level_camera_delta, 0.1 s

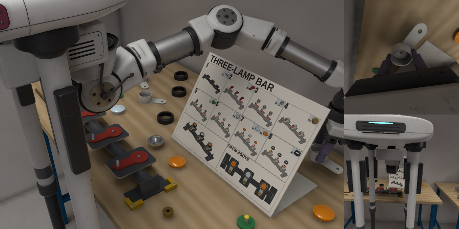R 411 652 814, -20 98 3, -16 0 -99, 51. Base. Camera 711, 0 54 84, 100 1 0

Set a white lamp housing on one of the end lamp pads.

R500498500500500500490 B500500500
